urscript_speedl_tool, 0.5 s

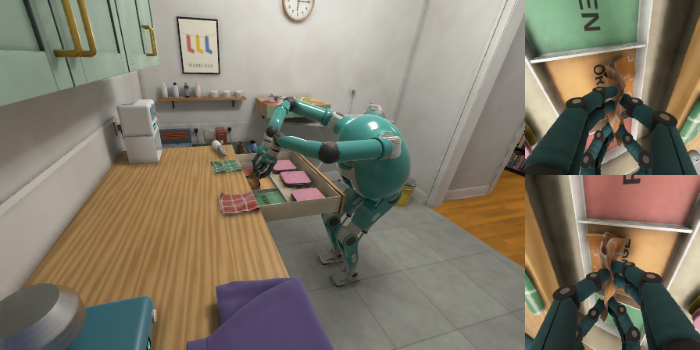R -11 592 1266, -33 91 -24, 86 39 33, 1, tips 0 -12 146, 12 4 148, -12 7 147. L 8 593 1192, -40 92 5, -91 -39 -13, 1, tips 0 17 146, 12 -1 147, -12 0 147. Base. Camera 1433, 1 44 90, 100 -3 0

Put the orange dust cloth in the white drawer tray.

speedl(in_tool([-0.002, 0.054, 0.017, 0.08, 0.00, -0.01]), a=5) # right
rq_move(255) # right
set_thumb([0.000, 0.000, 0.000]) # right
set_index([0.000, 0.000, 0.000]) # right
set_middle([0.000, 0.000, 0.000]) # right
speedl(in_tool([-0.003, -0.055, 0.019, -0.08, 0.00, 0.01]), a=5) # left
rq_move(255) # left
set_thumb([0.000, 0.000, 0.000]) # left
set_index([0.000, 0.000, 0.000]) # left
set_middle([0.000, 0.000, 0.000]) # left
set_base([0.000, 0.000, 0.000])
